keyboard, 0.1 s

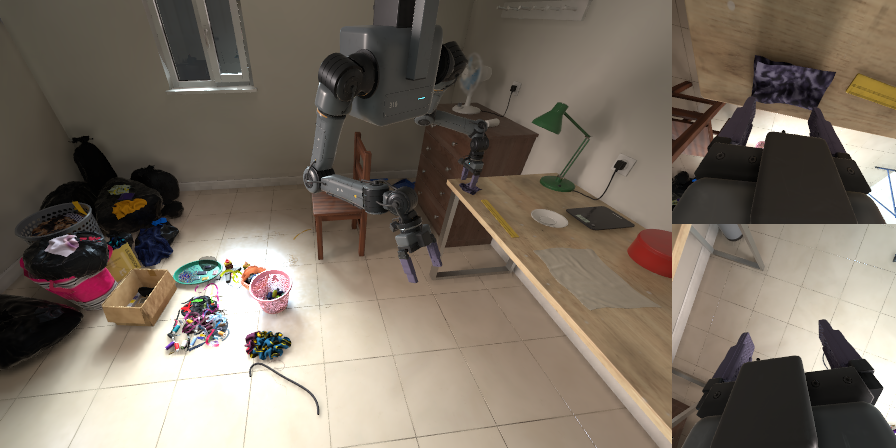R 250 595 575, 34 82 -46, -81 0 -59, 94. L 710 748 1379, 0 100 0, 18 0 -98, 76. Base. Camera 1607, 0 60 80, 100 0 0

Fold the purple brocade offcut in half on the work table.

L> a1 f5
